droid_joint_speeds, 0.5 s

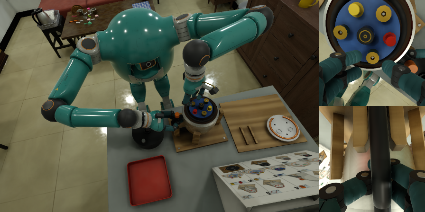R joints 101 54 -70 107 107 -34 -116, 485 97 131, 1 84 -54, -100 1 0, 0, tips 0 7 140, 12 3 143, -12 1 143. L joints 134 69 -79 105 -64 100 14, 456 162 243, -4 4 -100, 60 -80 -6, 24, tips 0 21 145, 12 -20 147, -12 -20 147. Torso joints 376. Base. Camera 798 20 784, -54 1 -84, 19 97 -11

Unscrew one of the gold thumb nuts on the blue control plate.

[0.01, 0.00, 0.00, 0.00, 0.00, 0.00, 0.00, 1.00, 0.000, 0.000, 0.000, 0.000, 0.000, 0.000, 0.000, 0.000, 0.000, -0.02, 0.00, -0.09, 0.07, -0.05, -0.11, 0.02, 0.81, 0.000, 0.000, 0.000, 0.000, 0.000, 0.000, 0.000, 0.000, 0.000, -0.002, 0.000, 0.000, 0.000]
